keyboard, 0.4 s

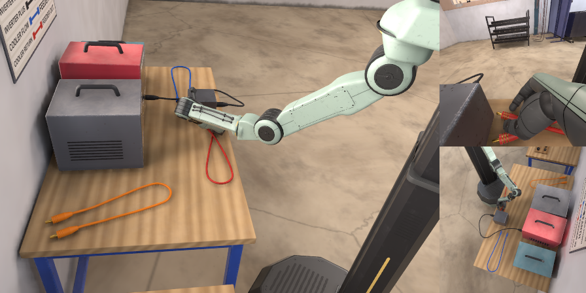R 56 906 1321, -1 76 65, 99 8 -7, 10, tips 19 36 149, 21 77 150, 8 53 89, -13 48 80. Base. Camera 1725, 5 61 79, 100 -8 0

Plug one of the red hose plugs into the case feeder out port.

> x9 thumb 0 7 0 index 0 -8 0
